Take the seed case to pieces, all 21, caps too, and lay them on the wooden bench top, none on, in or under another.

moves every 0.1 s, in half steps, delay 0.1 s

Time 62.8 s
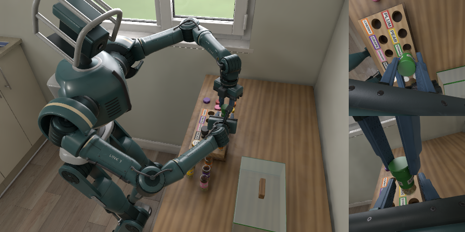C542 R540703472525534591596500473048e467685378 L540694471500600500569500428036e506637538

R500500500
hold
hold
R499496498
R496494497497500499460
R496494497497500499460
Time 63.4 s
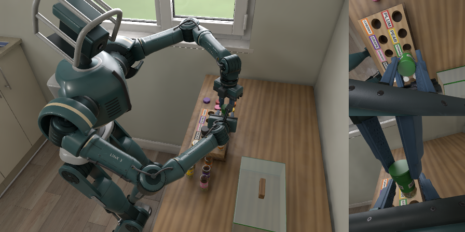C542 R541703473526534591596500473048e467684378 L541694471501600500569500428036e506637538

R499498498500502500460
R500500500500500500463
hold
R500500500500500500500
L500496500
R500500500 L500480500
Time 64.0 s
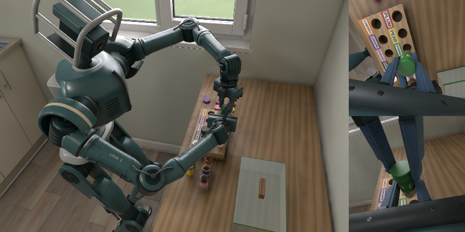C542 R540702473526535590596500472029e467684377 L540694471500600500569500428036e506637538

L499464503
L495464513
R497498499 L492482529
R488498484 L484504553
R478500464 L477526576
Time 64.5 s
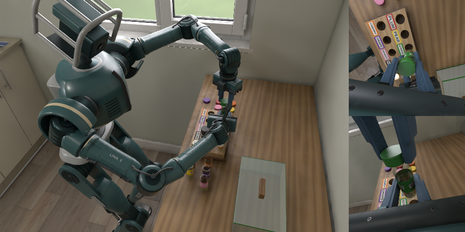C542 R540702473526535590596500472029e467684377 L540688473501600500569500428036e505635541

R462500441500502500500 L474536587499498503500
R448500423500504500500 L471538590
R444500414e440496416 L471538590
R443500412501502502500e434496421 L470540593
R443500417501502502500e430498430 L473540589
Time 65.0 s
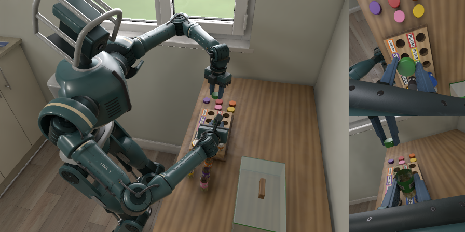C542 R530702458529535589595499470029e456683359 L533696495500600499570500429036e494641562

R442500415502502499500e422496434 L472546588
R442500415502502499500e420494442 L476556577
R443500412500502500500 L479572566
R444500414500502500500 L486586545
R444504414500504500500 L491594527
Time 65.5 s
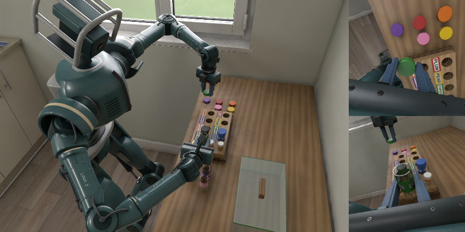C542 R513702432531534588594500467029e434682341 L526712520500600500570500429036e479648578

R445516416 L496590511e507516496
R451532424500502500500 L497578504e513508491
R463560443 L500556500
R475584463 L500532500
R488590481 L500514500
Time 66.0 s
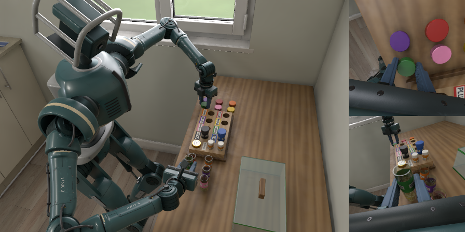C542 R499710411534535588593499464029e412680333 L525734523500600500570500429036e480652577

R496580496 L500504500498500501516
R498558501
R500534500 L502500499
R502516499
R500506500500502500519 L502496499
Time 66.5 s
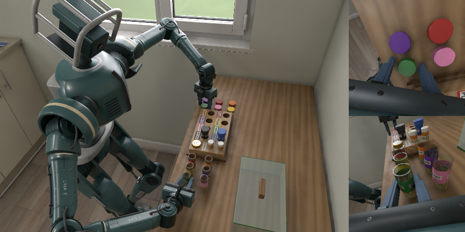C542 R497728409534534588593499464029e411687337 L524736524500600499570500429052e480653577

R500500500 L500478500
R500498500 L501454497
R502496499 L501426497
R500496500 L500406491
R498486496 L497406468
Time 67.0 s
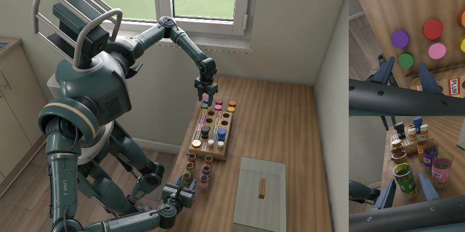C542 R497728409534534587593499464048e411688337 L525729523500600499570500429052e478651579

R497470490 L496422442
R495450485 L495452418503500501500
R492434479 L493480401e564478444
R493424477 L491494393e568480430
R494426479 L491500393e565484423
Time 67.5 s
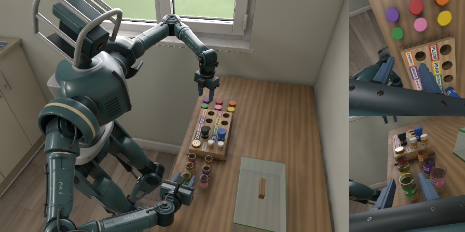C542 R496720406534534587593499464048e408681334 L523709508500600500570500429052e487646571

R495444485500498500500 L490504395499502498500
R496462488 L490502395
R497480495 L492500394
R499494498 L491500397
L493502419
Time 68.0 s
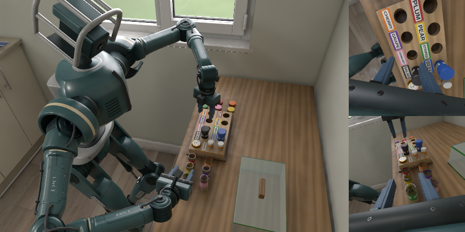C542 R494704402534535587593499464048e405674331 L520709475500600500569500428052e503643548

L497502444
L497500472e507494474
L498500492
hold
L500500500
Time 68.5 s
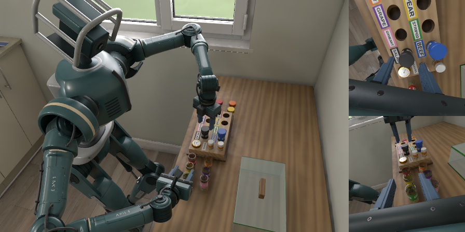C542 R494704402534534588593499464048e405674331 L519709462500600500570500428052e508642535

L500502500
L500514500
L501528502
L501534502
R502500504 L498532501500500500460
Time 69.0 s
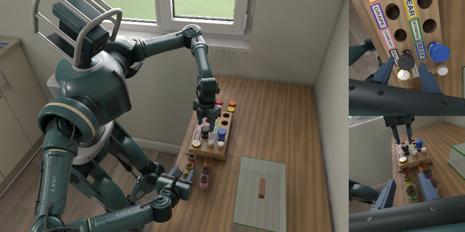C542 R494704402534534588593499464048e405674331 L519712462500600500569500428052e508644535

R507498519 L498520501502500499460
R516498537500498500500 L500508500500500500460
R526498561 L502502499500500500460
R535498583501496502500e566522516
R537496593
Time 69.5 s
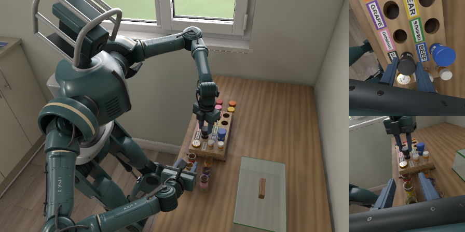C542 R499704412533534588594500465048e411678333 L519717462500600500569501428036e508646535

R537496593500496500500 L501500502
R537496593500496500500 L501486502
R537498593500496500500 L500468500
R537498593500496500500 L500450500
R537496593500496500500 L501436502
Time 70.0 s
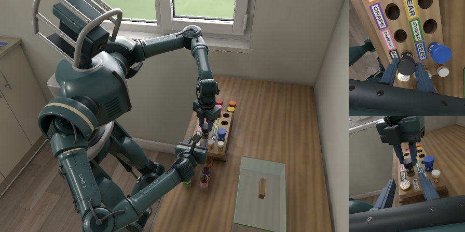C542 R510703439528534590595500470048e433683341 L519712462500600500569500428036e508645535

R534496586 L503426510
R530498579500498500500 L504428518e488464521
R527498576 L507446523e488472521
R523500573 L508468521e490484521
R519500560 L504486513
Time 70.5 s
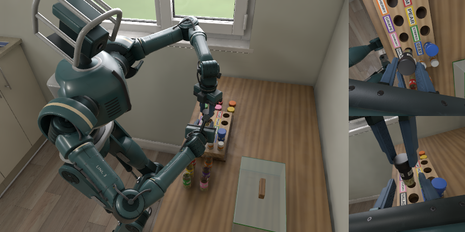C542 R518703460526534590596501472048e452684356 L520696466500600500569500428036e506637539

R513500545e530490530
R507500523
R501500506
hold
hold
R500500500500500500460
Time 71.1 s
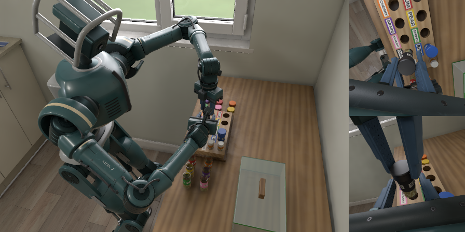C542 R521703470526534590596501472048e459683363 L521694468500600500569500428036e505636541

R500500500500500500460
R500500500500500500460
R500500500500500500465
hold
hold
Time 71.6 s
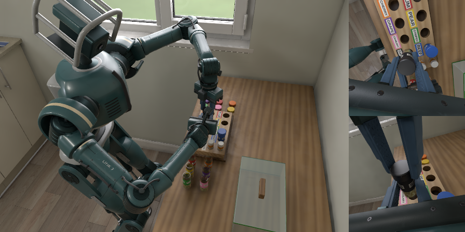C542 R521703470526534590596500472029e459683363 L521694468500600500569500428036e505636541

L500496500
L500480500
L503464501
L513468505
R500500496 L528486511
R498500479 L549518523
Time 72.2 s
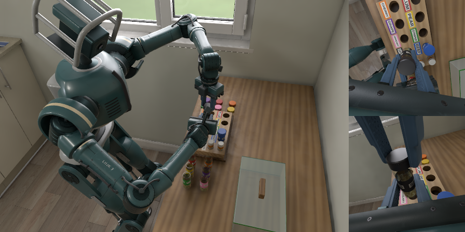C542 R521703470526534590596500472029e459683363 L522689468500600500569500428036e504634541

R494500456 L568544529
R489500429500502500500 L579556532
R488500408500504500500 L582558535
R486500400 L581556533497498499500
R485500398500502500500 L582558535
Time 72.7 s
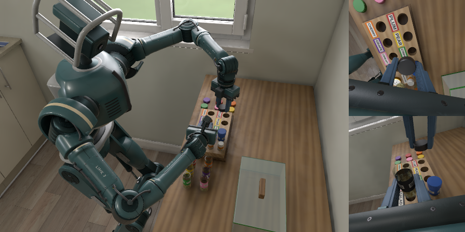C542 R519703455528535590595500470029e450684353 L540699476500600500569501428036e505641542

R487500397502502499500 L582560535
R487500397502502499500 L579564532
R486502395500504500500 L567576527e513534467
R487502397 L553586521
R485502398500502500500 L532586511
